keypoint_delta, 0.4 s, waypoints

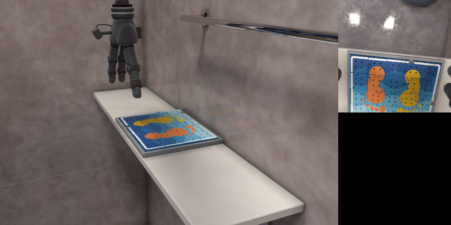R -122 232 924, 0 100 0, -42 0 91, 152, tips 0 -93 176, 15 90 178, -15 89 178. Base. Camera 403, 0 33 94, 100 0 0

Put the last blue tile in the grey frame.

R498496503501501501501500500t500500500i500501500m500501500 B500500500
